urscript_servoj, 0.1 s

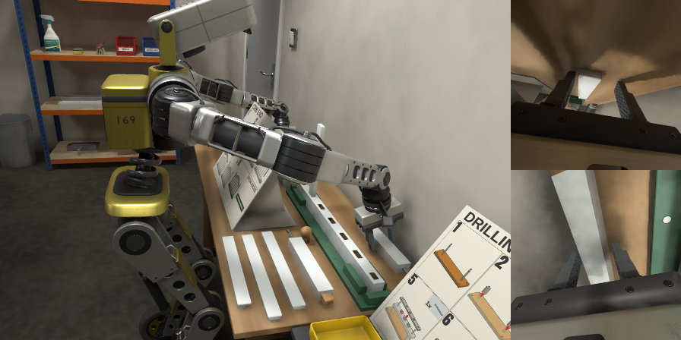R joints 84 45 -107 75 -100 53 -55, 579 -303 23, 31 0 -95, -95 -1 -31, 48. L joints 60 47 -72 40 -55 84 71, 505 345 16, -1 -71 -71, 100 -1 0, 62. Torso joints 398. Base. Camera 43 -1019 588, 22 88 -41, 98 -21 5
servoj([1.4648, 0.7859, -1.8668, 1.3009, -1.7387, 0.9280, -0.9626]) # right
rq_move(143) # right
servoj([1.0531, 0.8288, -1.2548, 0.6991, -0.9610, 1.4663, 1.2352]) # left
rq_move(112) # left
set_torso([0.398])
set_base([0.000, 0.000, 0.0000])

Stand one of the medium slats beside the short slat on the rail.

servoj([1.4619, 0.7892, -1.8623, 1.2988, -1.7299, 0.9240, -0.9712]) # right
rq_move(154) # right
rq_move(139) # left
